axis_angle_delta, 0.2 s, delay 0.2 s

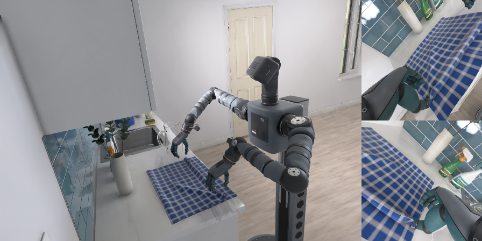R 423 -323 65, -4 0 -100, 99 11 -4, 40, tips 15 19 124, 21 74 125, 4 74 125, -12 75 121, -27 77 109. L 381 51 65, -4 1 -100, -95 32 4, 41, tips 15 -19 125, 21 -74 126, 4 -74 125, -13 -75 121, -27 -77 110. Camera 752 790 673, -29 -90 -32, -93 34 -13

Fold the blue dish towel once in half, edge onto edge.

right position: 0.6 -0.1 0.4; rotation: 0.19 -0.94 -0.29 8.1; gripper: 4.0; thumb: 0.0 -0.1 0.0; index: 0.1 0.1 0.1; middle: 0.1 0.1 -0.1; ring: 0.0 0.0 0.0; little: 0.0 0.0 0.0
left position: 3.1 0.3 0.8; rotation: 0.10 -0.28 0.95 2.5; gripper: 4.1; thumb: 0.0 0.0 0.0; index: 0.0 0.0 -0.1; middle: -0.1 -0.1 0.0; ring: 0.0 0.0 0.0; little: 0.0 0.0 0.0
